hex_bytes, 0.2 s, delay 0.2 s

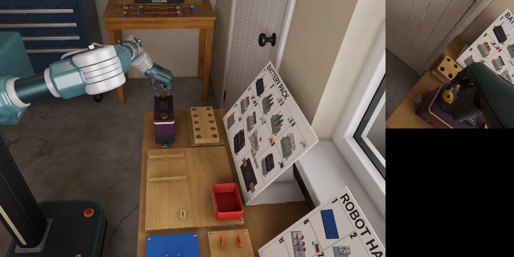R -99 638 941, 0 100 0, 98 0 20, 10, tips 14 29 125, 16 65 126, 7 45 70, -10 42 62, -22 41 56. Camera 758, 2 65 76, 100 -2 0

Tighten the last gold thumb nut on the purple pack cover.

800800800800800800D477B97F980182980A801800800800800800800800800800
